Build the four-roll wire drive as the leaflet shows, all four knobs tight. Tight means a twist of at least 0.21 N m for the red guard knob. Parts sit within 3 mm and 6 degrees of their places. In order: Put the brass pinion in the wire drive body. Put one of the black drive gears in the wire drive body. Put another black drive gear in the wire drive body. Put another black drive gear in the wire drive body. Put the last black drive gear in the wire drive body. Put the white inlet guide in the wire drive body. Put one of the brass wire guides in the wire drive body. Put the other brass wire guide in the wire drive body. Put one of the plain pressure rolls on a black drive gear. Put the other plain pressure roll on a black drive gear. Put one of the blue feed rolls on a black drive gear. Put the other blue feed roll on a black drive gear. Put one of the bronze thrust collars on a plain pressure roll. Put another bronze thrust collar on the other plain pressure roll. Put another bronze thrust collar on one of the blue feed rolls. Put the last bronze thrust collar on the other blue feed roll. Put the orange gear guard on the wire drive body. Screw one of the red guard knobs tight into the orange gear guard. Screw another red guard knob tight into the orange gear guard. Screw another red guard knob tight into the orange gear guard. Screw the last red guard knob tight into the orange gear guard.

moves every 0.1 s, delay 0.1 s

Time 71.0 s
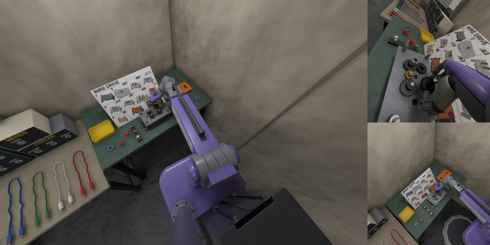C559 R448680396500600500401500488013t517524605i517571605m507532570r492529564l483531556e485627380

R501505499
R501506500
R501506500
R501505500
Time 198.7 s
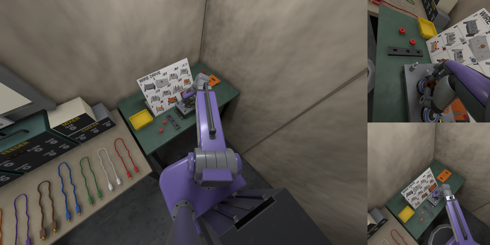C559 R509680403519598497403519514003t518531604i519565606m507533570r492529564l483531557e527623380

R500504499t500505497i501493497
hold
hold
hold
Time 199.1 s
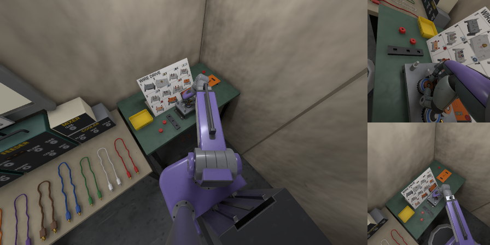C559 R509681403519598497403519514003t518530604i519564605m507533570r492529564l483531557e527623379

Rt500503498i500497499r500500499
R500499500t500500499i500501500r500500501l501500500
Rt500499500r499500500l499500500
Rr500500499l499500500
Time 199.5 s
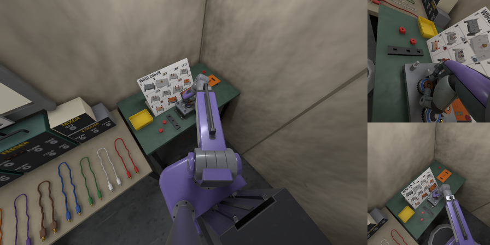C559 R509680403519598497403519514004t518530604i519565605m507533570r492529565l483531556e527623380

Rt500499500i500501500r500500499l500500501
R501499499t500498500l501500500
Rt500495501i499506501m500500501r500500501l501500501
R500497500t500495500i499507501m500501508r500501507l500500506
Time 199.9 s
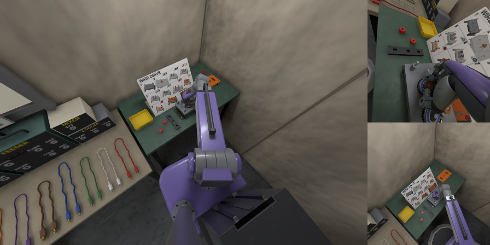C559 R509680403519598497403519514008t518527605i518567605m507533570r492529564l483531557e527623379

R498490502501500503500m499502509r499501506l500500508
R493483504501500505500t499499499i499503500m499502509l500501509
R480482511501500507500i499500500m499502508r499501503l500501505
R466485519501500507500m500502507r500501503l500502504
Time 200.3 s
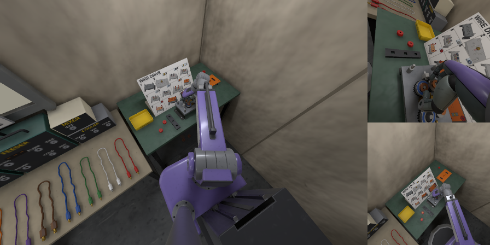C559 R506675405514599498402514514014t517524604i517572605m506535581r491530572l482531565e527620381

R459488523501500508500i500499500m500501503r500501503l500501502
R461490522501500508500m500501503r500501503l500501502
R470493517501500508500l500500502
R480495512502500507500r500500502
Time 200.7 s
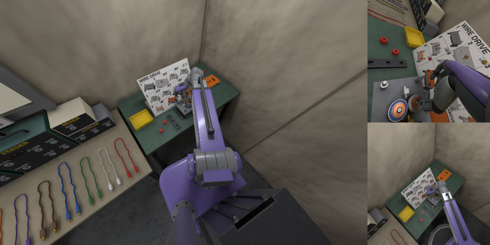C559 R491671413504600499401504514015t517524604i517572605m506536586r491531576l482532568e519619389

R490498505
Rr500500501l501500502
Rr500500501
hold
Rl500500501
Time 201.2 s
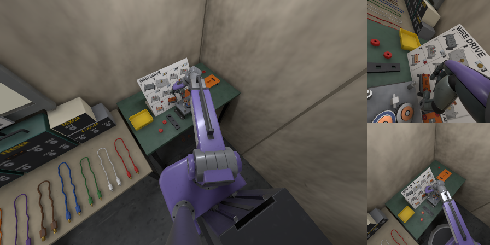C559 R488671415501600500401501514015t517524604i517572605m506536586r491531578l482532570e518619389

B500498500
B502490500
B503479500
R502500502 B505468500
